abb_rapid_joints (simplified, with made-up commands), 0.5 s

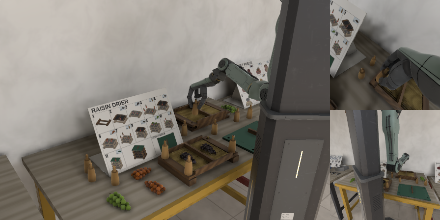R joints -24 -1 101 29 -74 -28, 432 297 143, -18 14 -97, 57 82 1, 20, tips 19 34 148, 31 73 150, 8 73 149, -13 52 68. Torso joints 789. Base. Camera -1058 465 782, 91 0 -41, 0 -100 1
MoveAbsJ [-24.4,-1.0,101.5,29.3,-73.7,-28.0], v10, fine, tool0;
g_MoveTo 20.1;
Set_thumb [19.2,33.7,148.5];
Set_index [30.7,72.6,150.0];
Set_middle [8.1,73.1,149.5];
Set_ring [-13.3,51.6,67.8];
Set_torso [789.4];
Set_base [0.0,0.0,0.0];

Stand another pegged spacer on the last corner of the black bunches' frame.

MoveAbsJ [-24.0,-4.9,104.6,36.8,-85.7,-46.7], v200, fine, tool0;
g_MoveTo 5.4;
Set_thumb [21.8,46.4,145.5];
Set_index [29.3,64.7,147.4];
Set_middle [7.9,69.2,147.8];
Set_ring [-13.3,51.7,67.9];
Set_base [0.2,0.0,0.0];
